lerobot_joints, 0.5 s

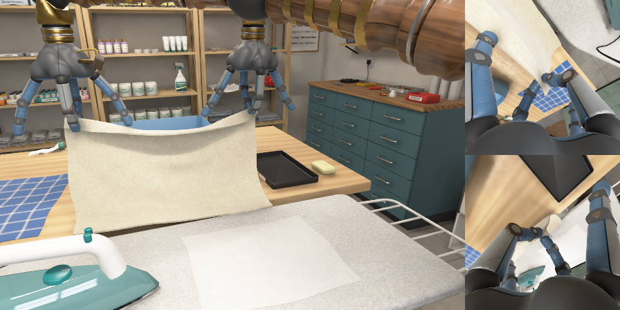R joints -21 100 -91 42 95 -95 -116, 715 313 243, 4 1 -100, -100 0 -4, 0, tips 0 -12 175, 124 0 174, 0 6 172, -127 0 173. L joints 14 106 102 51 -109 -90 -64, 716 748 243, 1 0 -100, -100 0 -1, 1, tips 0 10 176, 115 0 177, 4 -11 175, -116 0 177. Torso joints 304. Camera -67 622 424, 89 -29 -35, -32 -95 -2
{"right_j1.pos": -21.0, "right_j2.pos": 99.7, "right_j3.pos": -90.7, "right_j4.pos": 42.3, "right_j5.pos": 95.1, "right_j6.pos": -94.7, "right_j7.pos": -116.4, "right_grip.pos": 0, "right_thumb_x.pos": 0.0, "right_thumb_y.pos": -12.1, "right_thumb_z.pos": 175.4, "right_index_x.pos": 123.6, "right_index_y.pos": -0.1, "right_index_z.pos": 174.5, "right_middle_x.pos": -0.2, "right_middle_y.pos": 6.5, "right_middle_z.pos": 171.5, "right_ring_x.pos": -126.6, "right_ring_y.pos": 0.0, "right_ring_z.pos": 172.7, "left_j1.pos": 14.3, "left_j2.pos": 105.5, "left_j3.pos": 101.8, "left_j4.pos": 51.5, "left_j5.pos": -108.6, "left_j6.pos": -89.9, "left_j7.pos": -64.4, "left_grip.pos": 1, "left_thumb_x.pos": 0.0, "left_thumb_y.pos": 9.8, "left_thumb_z.pos": 175.5, "left_index_x.pos": 114.9, "left_index_y.pos": -0.1, "left_index_z.pos": 177.1, "left_middle_x.pos": 4.3, "left_middle_y.pos": -10.9, "left_middle_z.pos": 174.6, "left_ring_x.pos": -115.5, "left_ring_y.pos": 0.1, "left_ring_z.pos": 177.2, "t1.pos": 304.0}

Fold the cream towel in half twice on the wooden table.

{"right_j1.pos": -20.8, "right_j2.pos": 94.4, "right_j3.pos": -93.3, "right_j4.pos": 38.6, "right_j5.pos": 85.3, "right_j6.pos": -81.0, "right_j7.pos": -119.9, "right_grip.pos": 0, "right_thumb_x.pos": 0.0, "right_thumb_y.pos": 1.7, "right_thumb_z.pos": 166.2, "right_index_x.pos": 128.5, "right_index_y.pos": -0.2, "right_index_z.pos": 171.1, "right_middle_x.pos": 0.3, "right_middle_y.pos": -9.8, "right_middle_z.pos": 159.6, "right_ring_x.pos": -129.6, "right_ring_y.pos": 0.0, "right_ring_z.pos": 170.8, "left_j1.pos": 17.9, "left_j2.pos": 98.7, "left_j3.pos": 104.1, "left_j4.pos": 39.1, "left_j5.pos": -100.6, "left_j6.pos": -81.5, "left_j7.pos": -56.4, "left_grip.pos": 0, "left_thumb_x.pos": 0.0, "left_thumb_y.pos": -5.5, "left_thumb_z.pos": 165.3, "left_index_x.pos": 115.0, "left_index_y.pos": -0.1, "left_index_z.pos": 177.0, "left_middle_x.pos": 0.3, "left_middle_y.pos": 11.0, "left_middle_z.pos": 159.3, "left_ring_x.pos": -115.7, "left_ring_y.pos": 0.1, "left_ring_z.pos": 177.1, "t1.pos": 303.4}
